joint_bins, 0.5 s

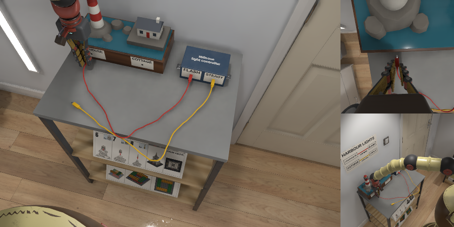R joints -41 64 24 48 0 44 21, 601 490 49, 0 0 -100, 34 -94 0, 11. Torso joints 419. Base. Camera 196 -127 789, 45 26 -85, 55 -83 3

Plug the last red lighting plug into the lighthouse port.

130 140 119 115 128 137 126 0 128 128 128 128
